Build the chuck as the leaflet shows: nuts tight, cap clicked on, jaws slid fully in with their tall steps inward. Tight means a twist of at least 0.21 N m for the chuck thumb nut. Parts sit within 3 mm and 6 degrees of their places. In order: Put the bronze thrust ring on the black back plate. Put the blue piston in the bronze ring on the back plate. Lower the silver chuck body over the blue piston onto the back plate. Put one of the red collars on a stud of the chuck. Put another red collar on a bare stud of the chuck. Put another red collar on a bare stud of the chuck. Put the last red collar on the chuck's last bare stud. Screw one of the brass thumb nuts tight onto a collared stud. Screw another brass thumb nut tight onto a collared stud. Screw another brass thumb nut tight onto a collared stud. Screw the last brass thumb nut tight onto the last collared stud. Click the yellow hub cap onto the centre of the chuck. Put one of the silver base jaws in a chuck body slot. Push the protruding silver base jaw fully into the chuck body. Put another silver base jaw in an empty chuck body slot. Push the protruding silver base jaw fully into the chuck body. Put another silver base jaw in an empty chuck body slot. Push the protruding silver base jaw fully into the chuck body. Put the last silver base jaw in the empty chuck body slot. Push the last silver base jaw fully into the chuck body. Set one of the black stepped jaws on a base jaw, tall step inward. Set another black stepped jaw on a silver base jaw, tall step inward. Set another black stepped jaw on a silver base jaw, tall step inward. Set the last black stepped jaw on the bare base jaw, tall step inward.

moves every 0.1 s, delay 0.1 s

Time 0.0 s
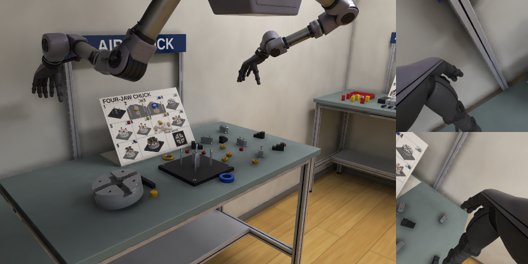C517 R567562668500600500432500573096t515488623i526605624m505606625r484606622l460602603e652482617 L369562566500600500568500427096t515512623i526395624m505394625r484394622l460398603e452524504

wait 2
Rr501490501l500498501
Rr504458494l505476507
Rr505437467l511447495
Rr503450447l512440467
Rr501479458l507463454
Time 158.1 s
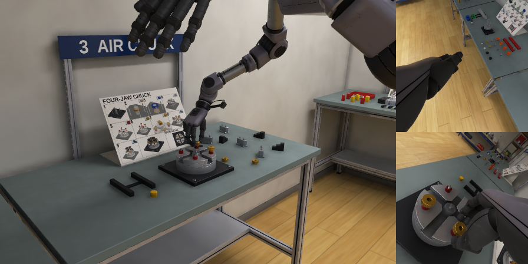C517 R503612584500600500439500420031t515524625i523571625m505569625r489540566l473538560e581515608 L500499392494587550564465569029t555396574i530357597m505346602r480356598l456380589e579505375

R500500500500507500500t500506500i500495500m500495500
R500500499500512500500t500501500i500495500m500495500
R500500500500518500500i500497500m500495500
R501501499500528500500t501510497i500497499m500497498
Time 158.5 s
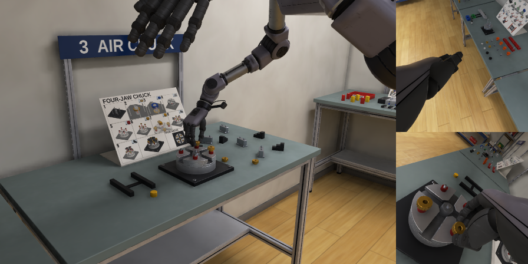C517 R503612584501600500429500429023t514526625i522565626m505564626r489540566l473538560e583515607 L499499392494587550564465569029t555396574i530357597m505346602r480356598l456380589e579505375

R501501500501535500500t503525492i499491497m500492496r500501498l500500498
R501500498500526500500t505536485i499484494m500486493r500500497
R500499498500512501500t506536484i499482493m500484492r500500497l500500497
Rt508536484m500482492r500500497
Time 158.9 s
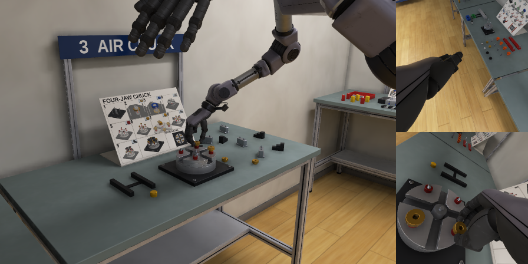C517 R504612584501600499408501460019t512530624i522564625m505564625r489540563l473538557e592519599 L500499392494587550564465569029t555396574i530357597m505346602r480356598l456380588e579505375

Rr500500497l500500498
R499499500500501500500i499483494r500500497l500500498
R499499500500507500500t509536484r500500497l500500498
R499500500500514500500
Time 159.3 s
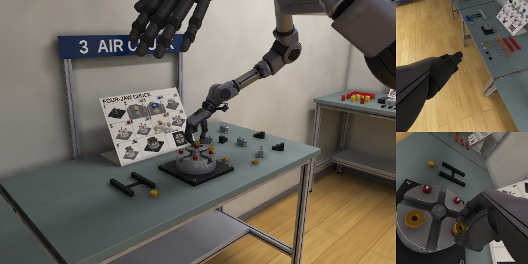C517 R503612584501600499408500462019t512530624i522564625m505563625r489540560l473538555e592519599 L500499392494587550564465569029t555396574i530357597m505346602r480356598l456380588e579505375

R499499499501513500500t510536484r500501498l500501498
R499499500
hold
Rt512536483m500482491r500501499l500501498
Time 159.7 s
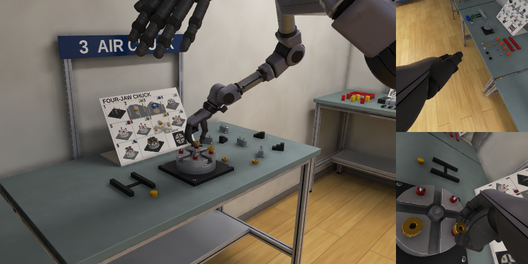C517 R503612584501600500403501474019t511530624i522563625m505563625r488541557l473539553e595521595 L500499392494587550564465569029t555396574i530357597m505346602r480356598l456380588e579505375

hold
R499500500500501500500
R499500500500508500500r500501499l500501499
R499499500500515500500
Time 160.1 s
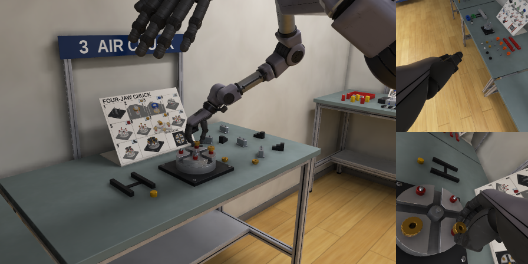C517 R503612584501600500403501475019t512530624i522564625m505563625r488542557l472539551e595521595 L500499392494587550564465569029t555396574i530357597m505346602r480356598l456380588e579505375

R499499500500513500500
Rt512536483 Ll500501500
hold
Ll499498497
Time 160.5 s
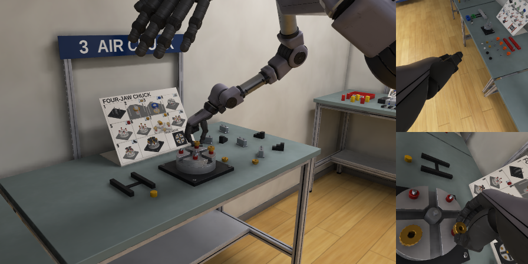C517 R503612584501600500401501488019t512530624i522564625m505563625r488543556l472540551e596522591 L500499392494587550564465569029t555396574i530357597m505346602r480356598l457381590e579505375

R499499501500502501500 Ll499496495
R499500501500509500500
R499500501500515500500
R499499500500513500500
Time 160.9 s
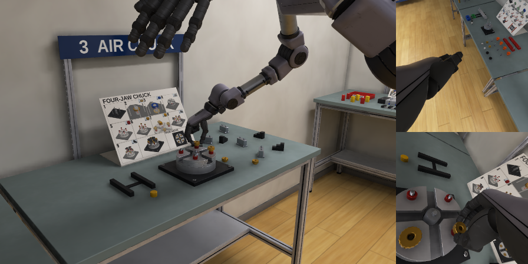C517 R503612584501600499400501495019t513529624i522564625m505563625r488543556l472540551e597523590 L500499392494587550564465569029t555396574i530357597m505346602r480356598l456381589e579505375

Rt512537483m500484492
Ri498481493m500487493
R499500497500501500500
hold
R499499497500502500500
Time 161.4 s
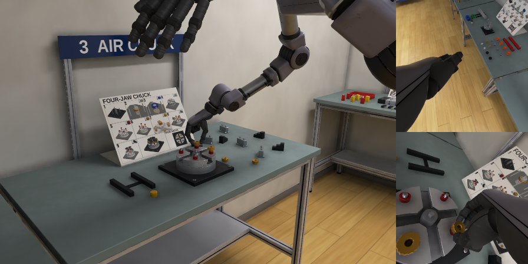C517 R503612585501600500400501503018t514530624i522565625m505561624r488543556l472540551e598524588 L500499392494587550564465569029t555396574i530357597m505346602r480356598l456380589e579505375

R499499497500509500500
R499500496500515500500
R498500496499513501500
hold
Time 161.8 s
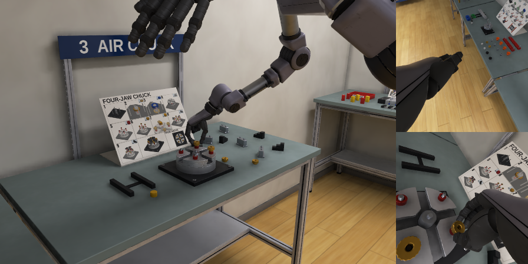C517 R503612585501600500401501513018t513530624i522565625m505561624r488543556l472540551e598525586 L500499392494586550564465569029t555396574i530357597m505346602r480356598l456380589e579505375

hold
R498499496500501500500
Rt514537483m500488495
hold
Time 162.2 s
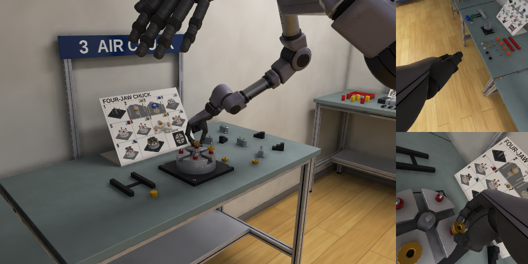C517 R503612585501600500402501517018t512530624i522565625m505561624r488543556l472540551e598525585 L500499392494586550564465569029t555396574i530357597m505346602r480356598l456380588e579505375

R498500496499502500500
R498500496499508500500
R498500496499515500500
R498500496500514500500
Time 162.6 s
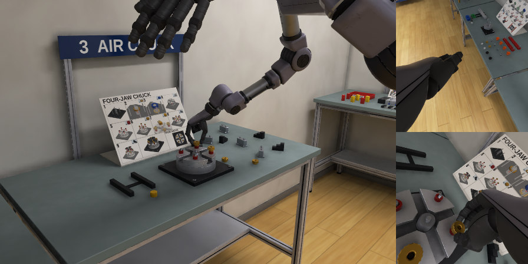C517 R503612585501600500403501523018t512530624i522565625m505561624r488543556l472540551e598525584 L500499392494586550564465569029t555396574i530357597m505346602r480356598l456380588e579505375

hold
R497499494499502501500i498479492m500492496
hold
hold
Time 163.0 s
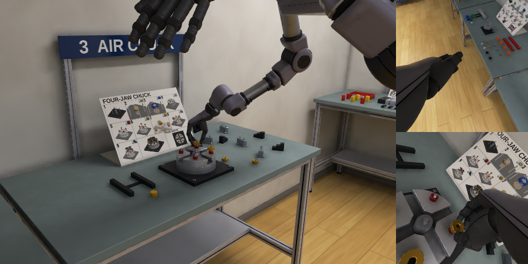C517 R504612585501600500405501532015t514531624i522566625m505557623r488543556l472540551e598526582 L500500393494586550564465569029t555396574i530357597m505346602r480356598l456380588e579505375

Rt511529488i498482494m500494497
Rt505511497i499493498m500498499
Rt500499500i500501500m500501500
hold
Rt501500500i500501500
Rt502501500i500501500m500500499
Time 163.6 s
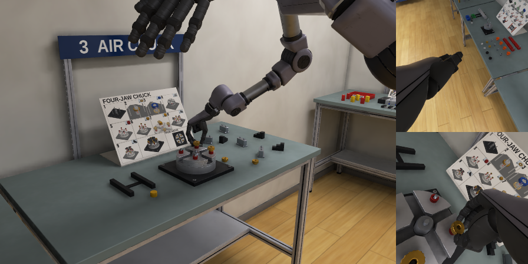C517 R504612585501600500405501532021t512528624i522567625m505560624r488543556l472540551e598526582 L500499392494586550564465569029t555396574i530357597m505346602r480356598l456380588e579505375

Rt502500500i500503500m500502500 Ll500501500
Rt502495499i501506500m500507500r500499502l500499502
Rt503491499i501509500m500512501r500499505l500499504 Ll499498497
Rt503488499i501510500m500517501r500499505l500499505 Ll499496495
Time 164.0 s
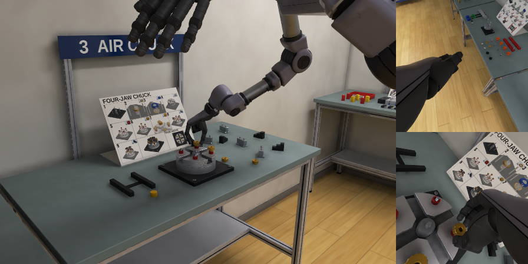C517 R503612584500600500405500532033t514523624i523573625m505568624r488542558l472539552e598526581 L500499392494587550564465569029t555396574i530357597m505346602r480356598l457382591e579505375

Rt501490500i501509500m500513501r500499506l500499505
Rt500496501i500504500m500506501r500499505l500499504
Rr500499504l500499503
Ri500498500m500499500l500499502
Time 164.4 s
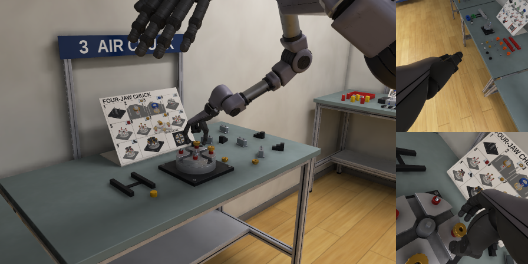C517 R503612584500600500405501532051t515514624i524581625m505580626r489540565l473538558e598526581 L500499392494587550564465569029t555396574i530357597m505346602r480356598l456381589e579505375

R500498500
R502492501500498500500
R504485502500495500500i500499500
R511488506500486500500
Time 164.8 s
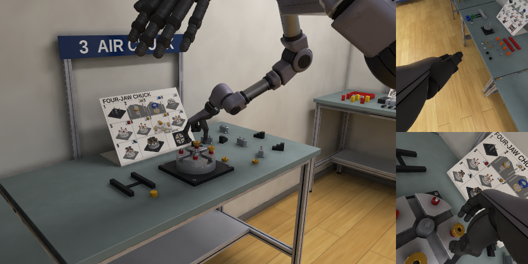C517 R504610584501600500405501531050t515515625i523579625m505579625r489540566l473537559e599526582 L499499392494587550564465569029t555396574i530357597m505346602r480356598l456380589e579505375

R518494510500477500500
R524500513500471500500
R524502513499471500500
R521503512499473500500
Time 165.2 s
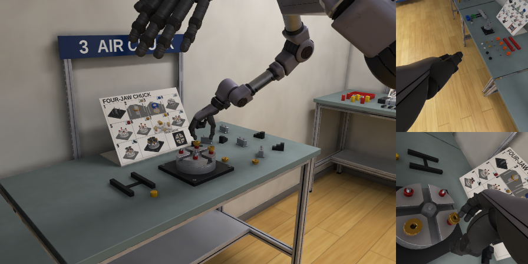C517 R512608589501600500400501493049t515515625i523579626m505579625r489540566l473537559e603515597 L500499392494587550564465569029t555396574i530357597m505346602r480356598l456380589e579505375

R519502511500476500500
R517502509500478500500
R516502508500480500500
R514502508499481500500
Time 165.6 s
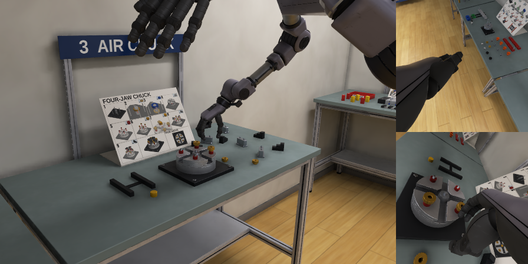C517 R519609593500600500408500462049t515515625i523579626m505579625r489540566l473537559e601506608 L500499392494587550564465569029t555396574i530357597m505346602r480356598l456380588e579505375

R514502508499482499500
R513502507500483499500
R514502507500484499500
R514502507500484499500
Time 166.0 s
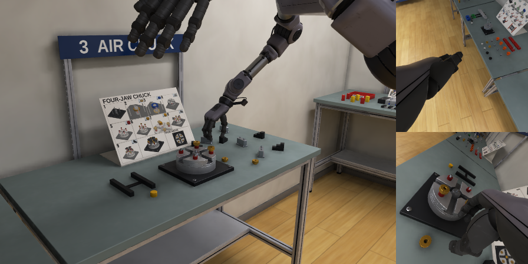C517 R525610595500600500418500443049t515515625i523579626m505579625r489540566l473537559e597501615 L499499392494587550564465569029t555396574i530357597m505346602r480356598l456380588e579505375

R513501508499483500500
R515502508499480499500
R517502509500478499500
R521503511500473499500
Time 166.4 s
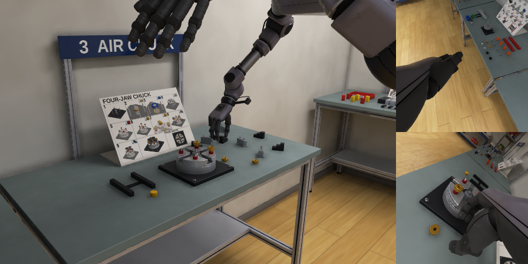C517 R531610599500600500436500423049t515515625i523579626m505579625r489540566l473537559e589494622 L499499392494587550564465569029t555396574i530357597m505346602r480356598l456380588e579505375

R524503513499469500500
R526503514499466500500
R527504514499467499500
R528505514500467499500
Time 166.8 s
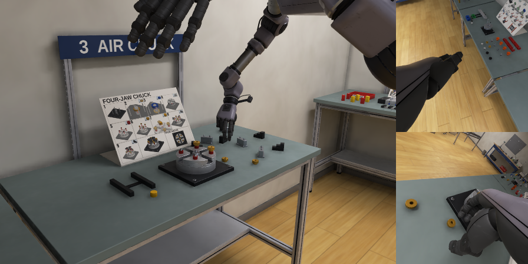C517 R540611604499600500474500403049t515515625i523579626m505579625r489540566l473537559e584493624 L499499392494587550564465569029t555396574i530357597m505346602r480356598l456380588e579505375

R527505514500466499500
R526506514500467499500
R525507514500469499500
R520510510500476499500 Ll500501500
